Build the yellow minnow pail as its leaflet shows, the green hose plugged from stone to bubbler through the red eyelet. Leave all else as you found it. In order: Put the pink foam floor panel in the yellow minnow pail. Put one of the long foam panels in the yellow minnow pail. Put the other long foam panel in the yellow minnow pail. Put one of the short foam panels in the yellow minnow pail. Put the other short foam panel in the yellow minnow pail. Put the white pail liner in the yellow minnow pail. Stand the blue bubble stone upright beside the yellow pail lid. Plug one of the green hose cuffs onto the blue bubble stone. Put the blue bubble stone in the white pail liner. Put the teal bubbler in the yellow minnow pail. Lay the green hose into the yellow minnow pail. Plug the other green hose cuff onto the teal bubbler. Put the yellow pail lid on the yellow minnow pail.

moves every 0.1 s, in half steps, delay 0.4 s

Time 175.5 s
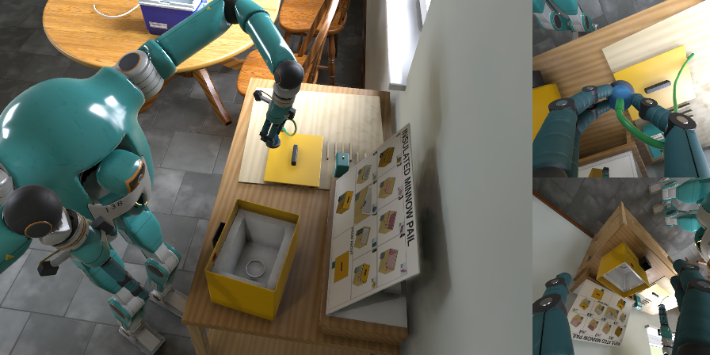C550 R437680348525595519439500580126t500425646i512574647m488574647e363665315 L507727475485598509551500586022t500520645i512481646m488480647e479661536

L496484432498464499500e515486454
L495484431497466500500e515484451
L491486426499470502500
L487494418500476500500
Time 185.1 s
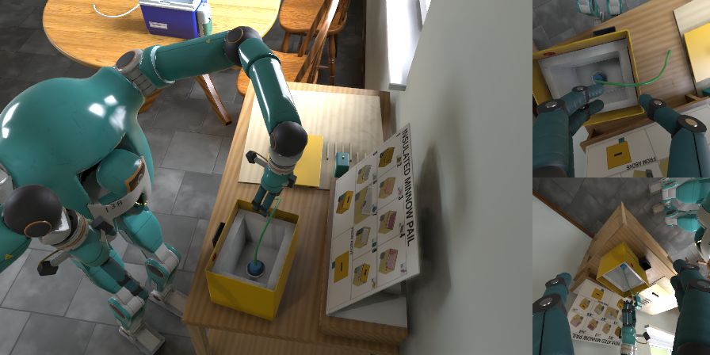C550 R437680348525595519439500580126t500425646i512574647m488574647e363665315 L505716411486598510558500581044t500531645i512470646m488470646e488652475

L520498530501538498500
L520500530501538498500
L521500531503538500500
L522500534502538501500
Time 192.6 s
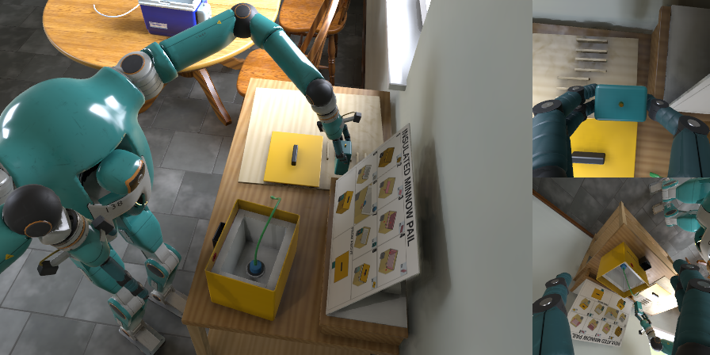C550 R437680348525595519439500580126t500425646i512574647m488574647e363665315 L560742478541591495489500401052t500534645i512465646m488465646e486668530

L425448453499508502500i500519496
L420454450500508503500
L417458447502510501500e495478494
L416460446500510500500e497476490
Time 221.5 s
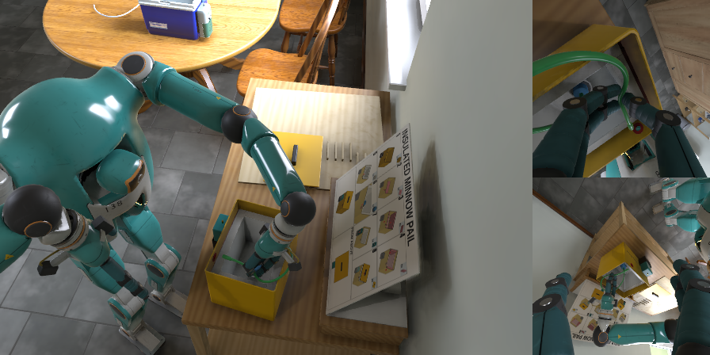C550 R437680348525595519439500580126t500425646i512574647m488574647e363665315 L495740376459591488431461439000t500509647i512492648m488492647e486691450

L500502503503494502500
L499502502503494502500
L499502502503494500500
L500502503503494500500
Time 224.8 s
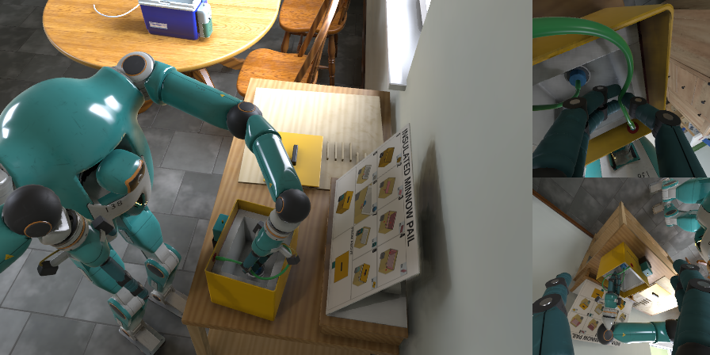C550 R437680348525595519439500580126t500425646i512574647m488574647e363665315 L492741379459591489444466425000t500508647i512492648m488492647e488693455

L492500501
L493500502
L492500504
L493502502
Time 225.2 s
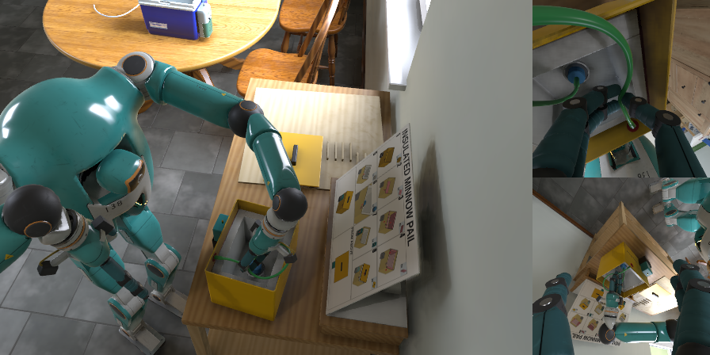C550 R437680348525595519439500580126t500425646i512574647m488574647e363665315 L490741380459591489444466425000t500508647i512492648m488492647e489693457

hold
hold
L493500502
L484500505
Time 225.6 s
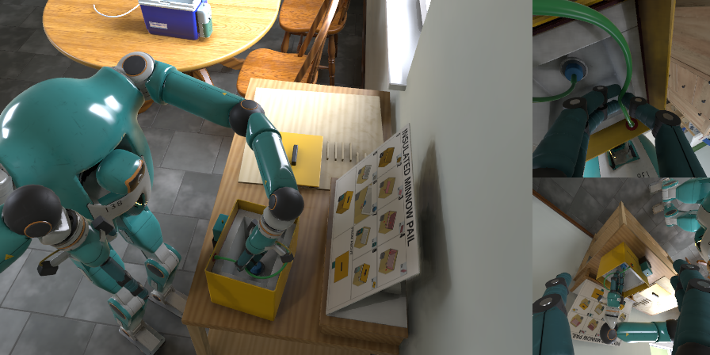C550 R437680348525595519439500580126t500425646i512574647m488574647e363665315 L488741381459591489444466425000t500508647i512492648m488492647e490693458

L480500507
L480500507
L481500505
L481500505
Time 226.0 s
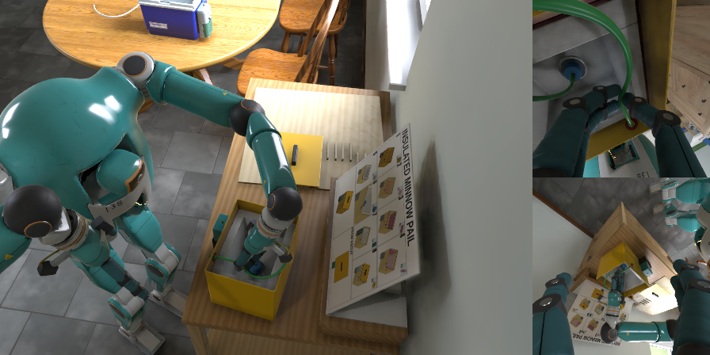C550 R437681348525595519439500580126t500425646i512574647m488574647e363665315 L488741381459591489444466425000t500508647i512492648m488492647e490694459

L481500505
L482500507
L482498507
L482496507
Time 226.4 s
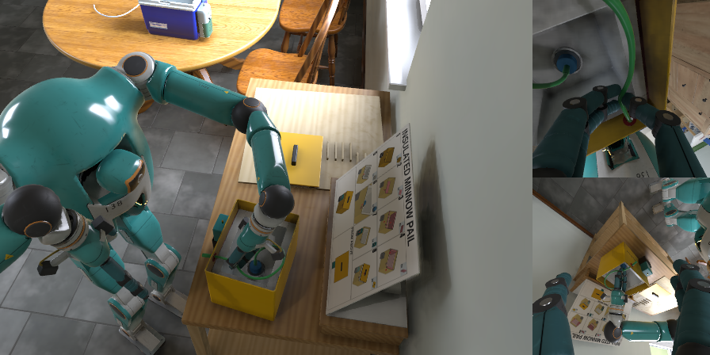C550 R437680348525595519439500580126t500425646i512574647m488574647e363665315 L483741382459591489444466425000t500508647i512492648m488492647e491694462

L482496507
L484496505
L489496504
hold
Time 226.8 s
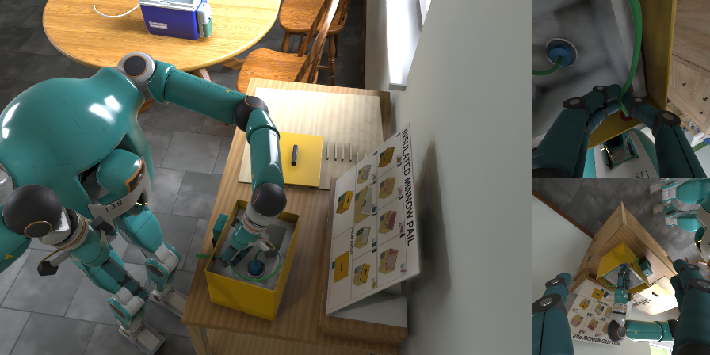C550 R437680348525595519439500580126t500425646i512574647m488574647e363665315 L479741384459591489444466425000t500508647i512492648m488492648e492695464

hold
hold
hold
hold
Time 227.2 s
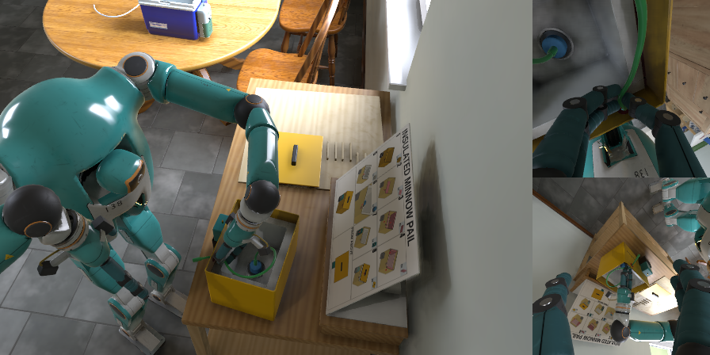C550 R437680348525595519439500580126t500425646i512574647m488574647e363665315 L476740385459591489444466425000t500508647i512492648m488492648e493695465

L504500498t500493497m500505498
L505500496t500499498i500501498m500500499
L504500498t500506499i500494499m500494499
Lt500510499i500492499m500491499
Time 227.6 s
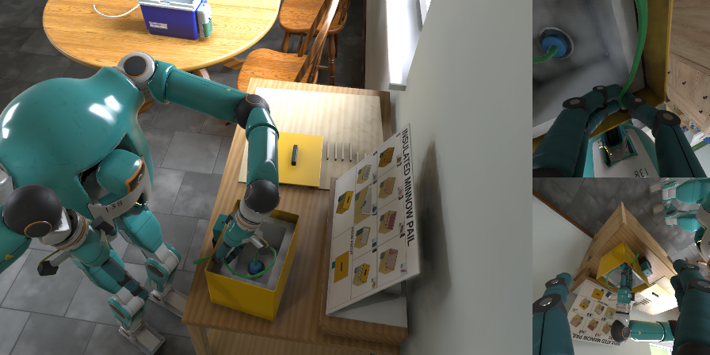C550 R437680348525595519439500580126t500425646i512574647m488574647e363665315 L476740385459591489444465425000t500508647i512492648m488492648e493695465

Lt500510499i500491499m500491499
Lt500506500i500494500m500494500
L502498501i500497500m500498500
L504488501
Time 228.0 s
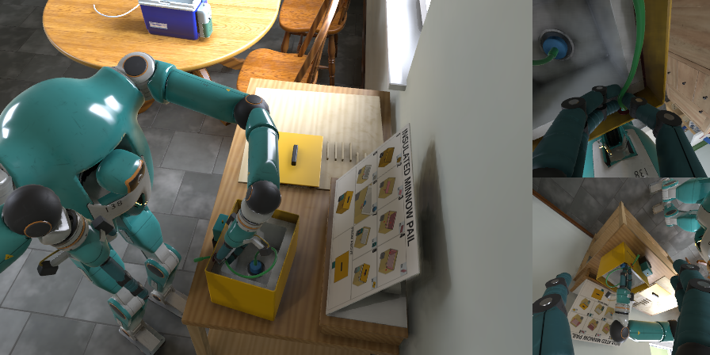C550 R437680348525595519439500580126t500425646i512574647m488574647e363665315 L477740384459591489444465425002t500509646i512491647m488491647e492695465

L509474502
L512466504
L512466504501498498500
L510464503502494494500
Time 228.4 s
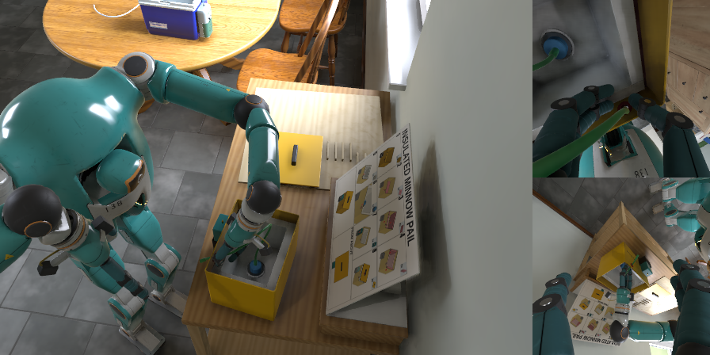C550 R437680348525595519439500580126t500425646i512574647m488574647e363665315 L477740385459591489444466425019t500518646i512483647m488483646e492695465

L509462502504490488500
L506458502506486482500
L503452502509482479500
L503452502510480477500
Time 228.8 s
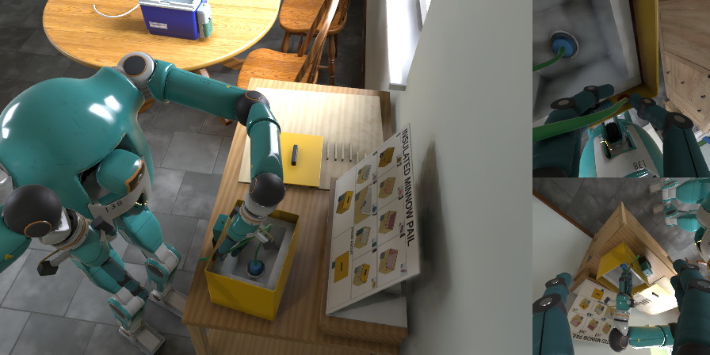C550 R437680348525595519439500580126t500425646i512574647m488574647e363665315 L479734385459591489444466424019t500519646i512483647m488483646e493691465

L504456501507480478500
L503464500506486482500
L502474501504490488500
L500488500502494494500i500501500
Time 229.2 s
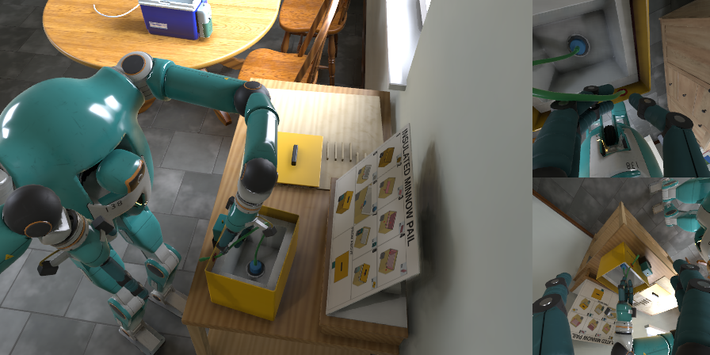C550 R437680348525595519439500580126t500425646i512574647m488574647e363665315 L481725386472595489449476418019t500519646i512483647m488483646e493683465

L500496500501498498500
L500500500
hold
hold
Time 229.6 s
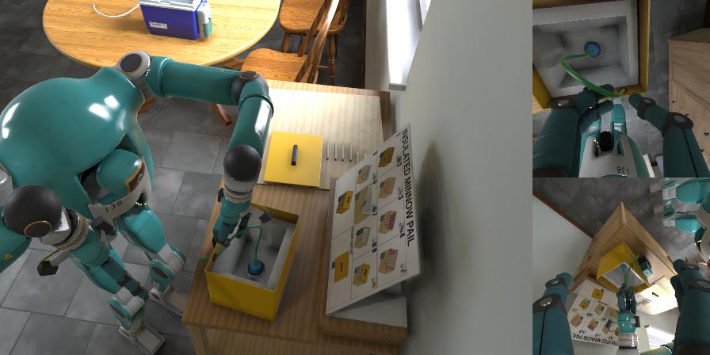C550 R437681348525595519439500580126t500425646i512574647m488574647e363665315 L482717386486599492456486411019t500519646i512482647m488483646e492676464

B494496503
Li500500499 B483489509
B471481515
B461474520
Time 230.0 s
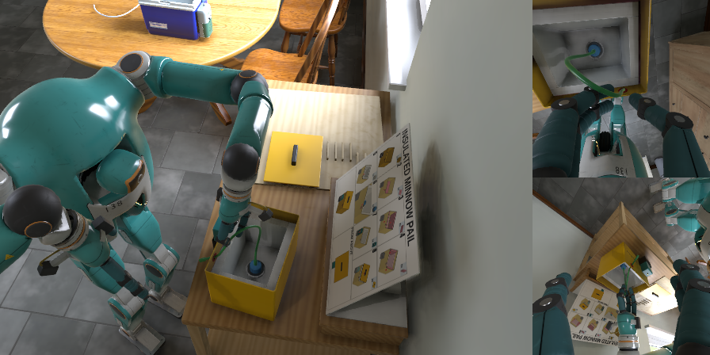C550 R437681348525595519439500580126t500425646i512574647m488574647e363665315 L482717386487599492457487411019t500519646i512483647m488483646e491675464

B454469524
B451467526
Li500500501 B453468525
B458472522
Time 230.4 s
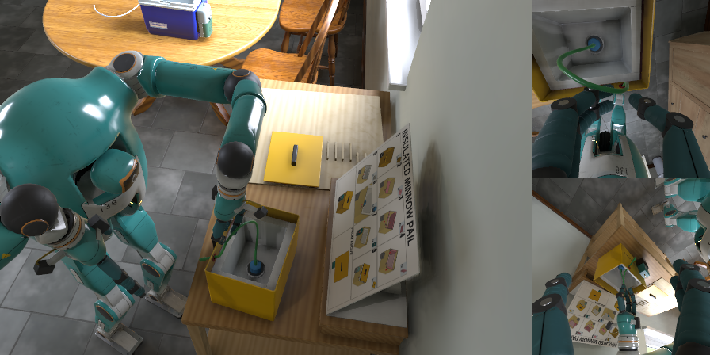C550 R433681350524595519437500578126t500425646i512574647m488574647e359665315 L477717388486599492459487410018t500519646i512483646m488483646e483675466

B467478518
B478486512
B491494505
hold
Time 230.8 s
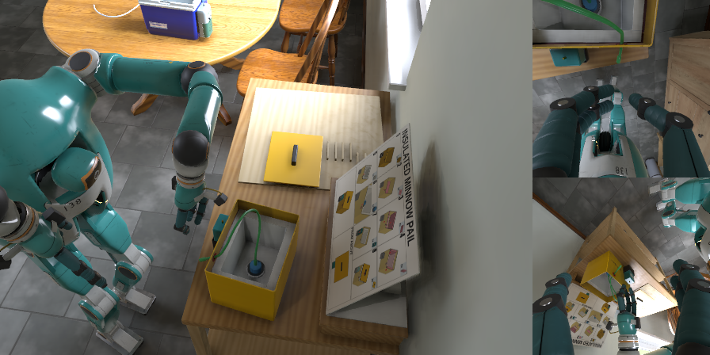C550 R414680353523595521432500573126t500425646i512574647m488574647e344665312 L455717395487599491466487407019t500519646i512483646m488483646e457675473

hold
hold
hold
hold
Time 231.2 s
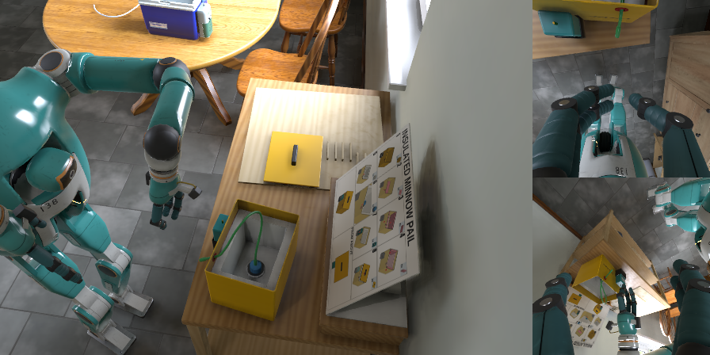C550 R404680354522595522429500571126t500425646i512574647m488574647e336665311 L443716397488599490469487406019t500519646i512483647m488483646e443675476

hold
hold
hold
hold
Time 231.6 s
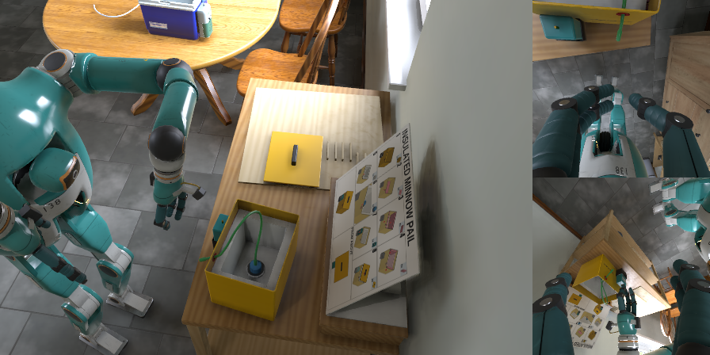C550 R406680354522595522429500571126t500425646i512574647m488574647e337665311 L445717397488599490469487406019t500519646i512483647m488483646e444675475

L512502494502500497500t500503500i500497500m500497500
L530504487503500492500t500505500i500495500m500495500
L547506478505498486500t500504500
L560506470508498483500
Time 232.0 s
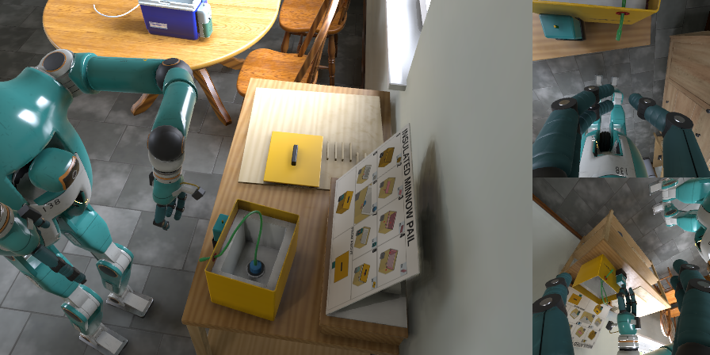C550 R406681354522595522429500571126t500425646i512574647m488574647e337665311 L445717397488599490469487406019t500519646i512483647m488483646e444675475

L563510470509498482500
L558514474506498482500
L540522480504500488500
L523528490503500492500
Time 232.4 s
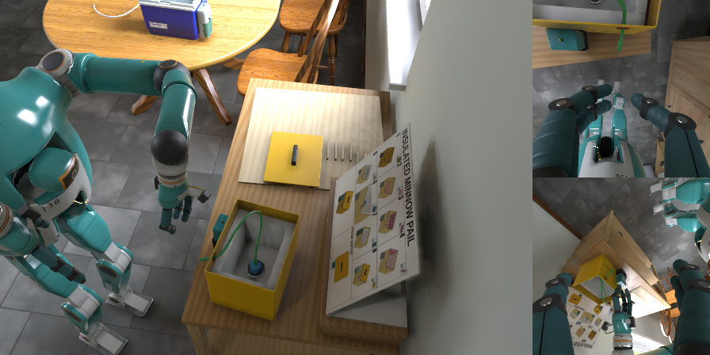C550 R406680354522595522429500571126t500425646i512574647m488574647e337665311 L451717395493599493469491405026t500522646i512479647m488479646e443674471

L508532496
L503530500
L499520502
hold
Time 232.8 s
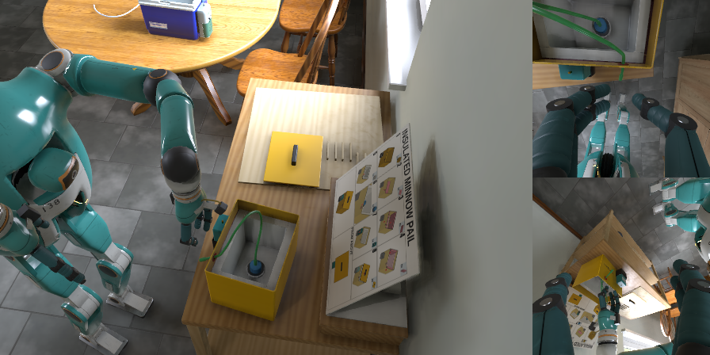C550 R405680354522595522429500571126t500425646i512574647m488574647e337665311 L463721389503600498469499405028t500523646i512478647m488478646e439673461

L500500500
hold
L500500500498500499500t500497500i500503500m500503500
L497504500498500493500t500496499i500504499m500502500
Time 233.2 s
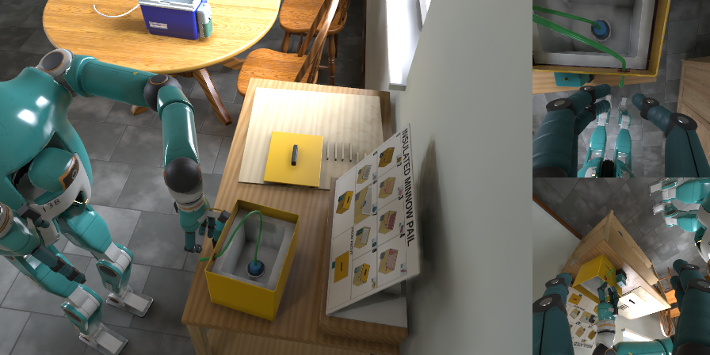C550 R406681354522595522429500571126t500425646i512574647m488574647e337665311 L464727389505600499470500405028t500523646i512478647m488478646e439676461

L494508501495500486500t500498500i500502500m500503500
L490514503493500480500m500501500
L486518505491500476500
L486520505491500473500
L486520505491500473500
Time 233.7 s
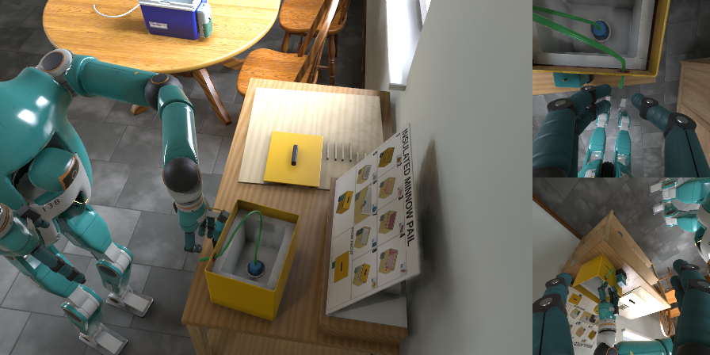C550 R406681354522595522429500571126t500425646i512574647m488574647e337665311 L464727389507600498470500405024t500521646i512480647m488480646e440676462

L486520505492500471500
L486518505492500471500
L485520504491500473500
L485520504491500473500
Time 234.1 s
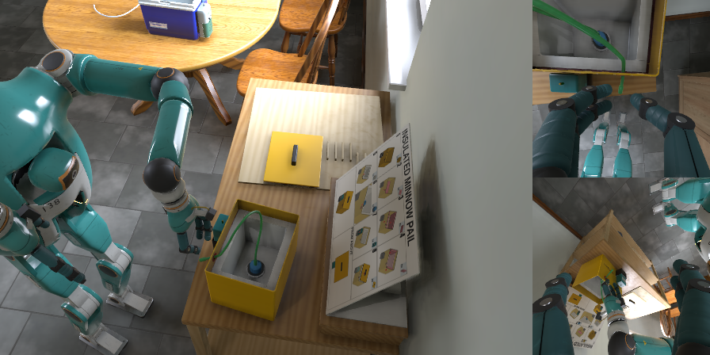C550 R406680354522595522429500571126t500425646i512574647m488574647e337665311 L462730389525597492469500405023t500520646i512480647m488481646e442677469

L486520505491500473500
L488520503492500474500
L494522501493500480500
L504522498495500486500
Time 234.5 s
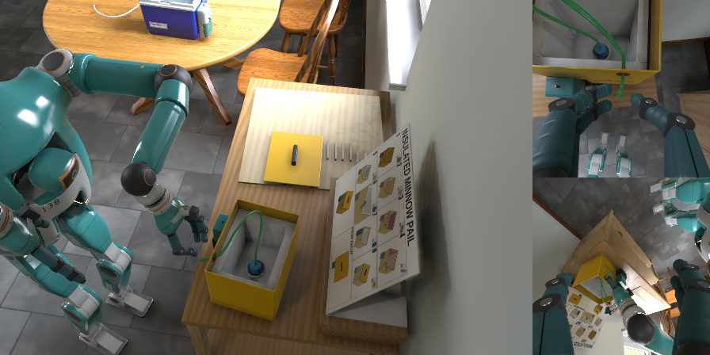C550 R405680354522595522429500571126t500425646i512574647m488574647e337665311 L459734390545588486469500405023t500521646i512480647m488481646e443677472

L515526496
L522528494
L520524493
L515520494
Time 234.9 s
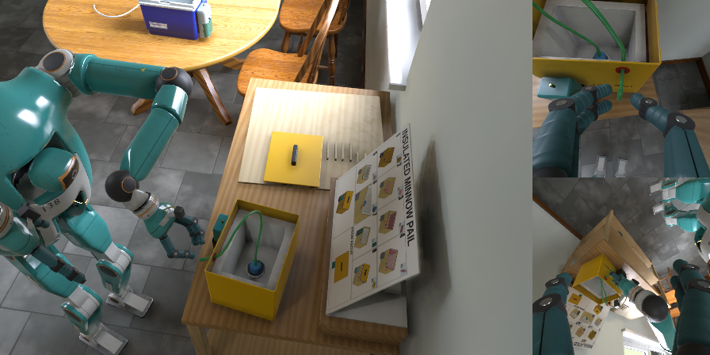C550 R405680354522595522429500571126t500425646i512574647m488574647e337665311 L457738391560577480469500405023t500521646i512480647m488481646e444680472

L514516495
L512514497
L508508499
hold
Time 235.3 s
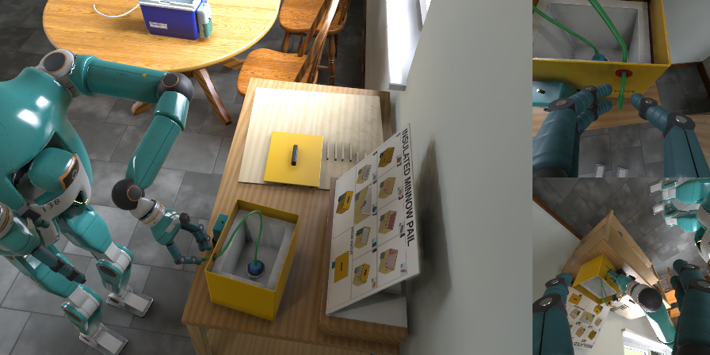C550 R406681354522595522429500571126t500425646i512574647m488574647e337665311 L461744390562576480469500405023t500521646i512480647m488481646e444683472

hold
hold
Lt500494500i500506500m500505500
hold
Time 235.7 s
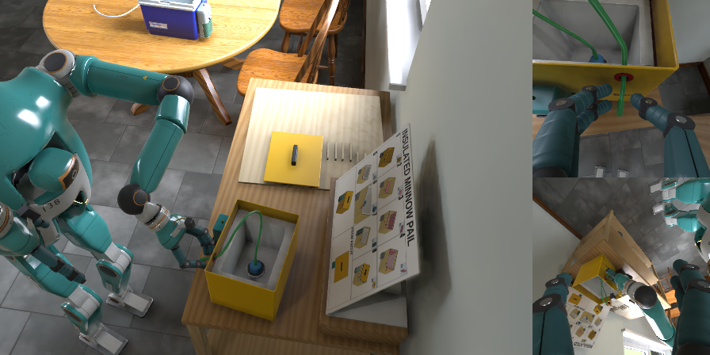C550 R406680354522595522429500571126t500425646i512574647m488574647e337665311 L463747389562576480469500405023t500521646i512480647m488481646e444685471

Lt500494500i500506500
Lt500494500i500506500m500505500
Lt500494500i500506500m500505500
Lt500494500i500506500
Lt500494500i500506500m500505500
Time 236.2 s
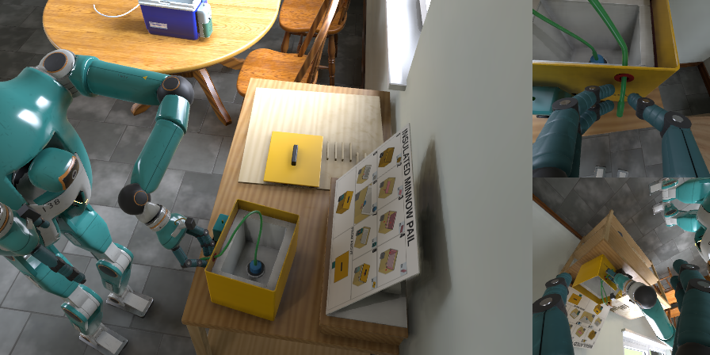C550 R406680354522595522429500571126t500425646i512574647m488574647e337665311 L464747389562576480469500405014t500516646i512485647m488484646e444685471

Lt500498500i500507500m500500499
Lt500499499i500507499
Li500509499
Lt500492497i500506497m500505499
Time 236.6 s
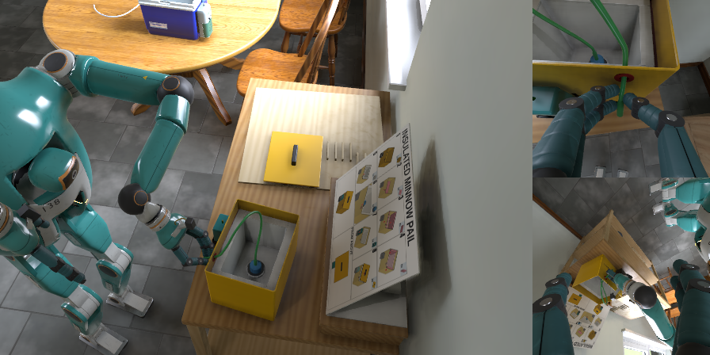C550 R406680354522595522429500571126t500425646i512574647m488574647e337665311 L464747389562576480469500405004t500511646i512490647m488488647e444685471

Lt500486494i500509495m500509498
Lt500487495i500507495m500508498
Li500508496
Lt500488495i500509496
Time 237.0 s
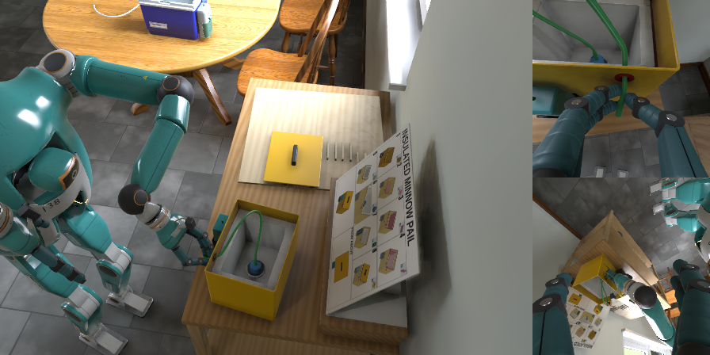C550 R406680354522595522429500571126t500425646i512574647m488574647e337665311 L464747389562576480469500405005t500512647i512494648m488488646e444685471

L496500502502504501500
L491498506504510505500i500510496
L488498509507512508500t500488495
L488498509507512508500t500487495m500507498
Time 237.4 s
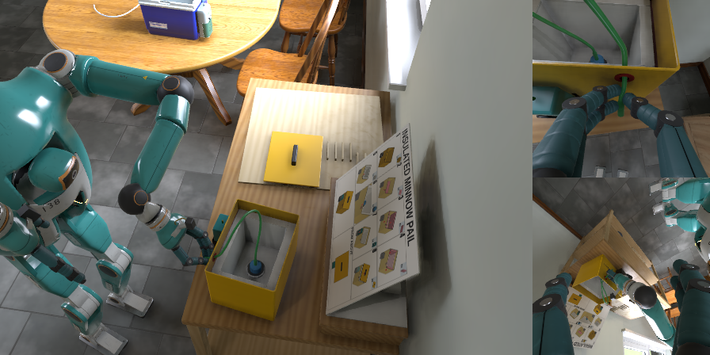C550 R406681354522595522429500571126t500425646i512574647m488574647e337665311 L464747389562576480469500405002t500510646i512492648m488490646e444685471

L490498510507512508500t500487494m500507497
L490498510506512509500i500511495
L490498507506512509500t500487494m500508497
L490498507507510508500i500512495
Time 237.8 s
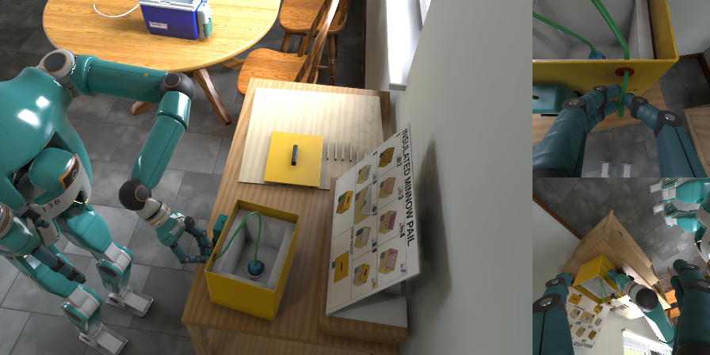C550 R406680354522595522429500571126t500425646i512574647m488574647e337665311 L461747390558579478463502407002t500510646i512492648m488490646e444684473

L488498509507510508500t500486494
L488498509507512508500m500509497
L491498508507512508500t500486493
L491498508506512509500t500485493i500513494m500509496
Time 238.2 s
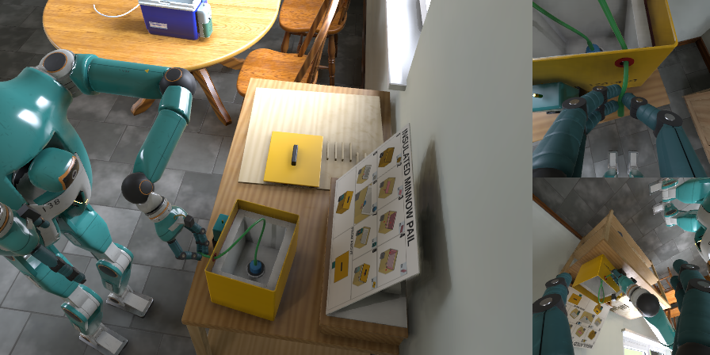C550 R406680354522595522429500571126t500425646i512574647m488574647e337665311 L459746392551583477455503411001t500509646i512492648m488490646e445683477

L490498507506512509500
L488498509507512508500m500510496
L488496509507512508500
L487494510507510508500t500484492i500514494
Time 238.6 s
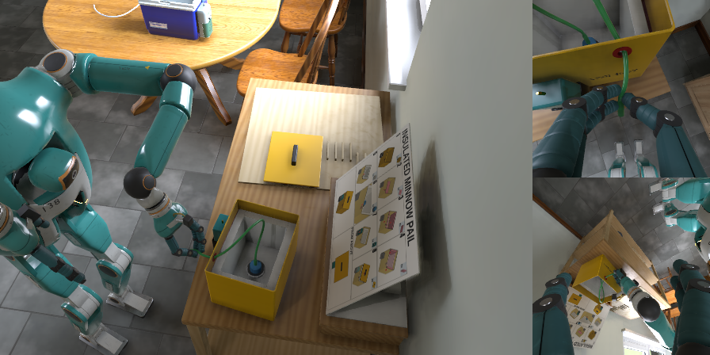C550 R406680354522595522429500571126t500425646i512574647m488574647e337665311 L457746394544587477447505415001t500509646i512492648m488490647e445681479

L484490515507510508500m500510496
L479488521507510508500
L470482530505508506500t500483492m500511496
L464474538504508508500i500515493
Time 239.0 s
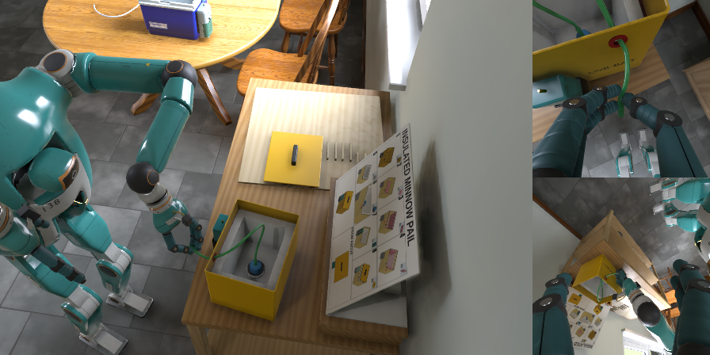C550 R406680354522595522429500571126t500425646i512574647m488574647e337665311 L454746396537590478440505420001t500509646i512492648m488490646e446680481

L461470541504508508500t500483491m500511495
L459470544507508508500t500482491i500516493m500512495
L457468543507508508500t500481490m500513494e495470529
L460468540505508506500
